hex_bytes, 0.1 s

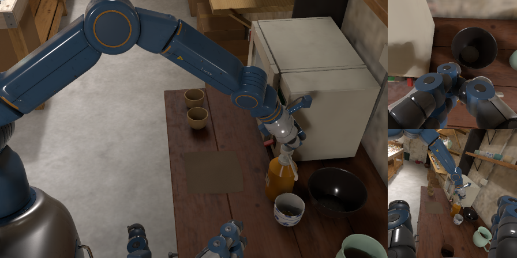R -16 482 306, 24 7 97, 94 -25 -22, 115, tips 0 -72 116, 15 70 117, -15 70 117. L 242 704 726, 58 80 12, 21 0 -98, 0, tips 0 2 112, 18 1 115, -17 0 116. Camera 914, 0 68 73, 100 0 0

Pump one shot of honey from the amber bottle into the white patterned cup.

8008008008008008000008008008008008008008008008008398027A6800800800FFB800800800800800800800800800
